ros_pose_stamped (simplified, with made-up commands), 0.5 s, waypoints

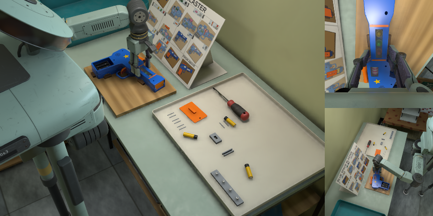R 603 240 67, 0 0 -100, -100 -5 0, 49. Base. Camera -41 -734 1004, 43 56 -71, 78 -62 -3
pose: {position: {x: 0.6032, y: 0.2396, z: 0.0666}, orientation: {x: -0.726, y: 0.687, z: 0.002, w: 0.000}}
gripper: {position: 0.0494}
base: {forward: 0.0000, left: 0.0000, turn_left: 0.000}

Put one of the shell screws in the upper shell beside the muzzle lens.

pose: {position: {x: 0.6032, y: 0.2396, z: 0.0966}, orientation: {x: -0.727, y: 0.687, z: 0.002, w: -0.002}}
base: {forward: -0.0004, left: -0.0001, turn_left: 0.000}
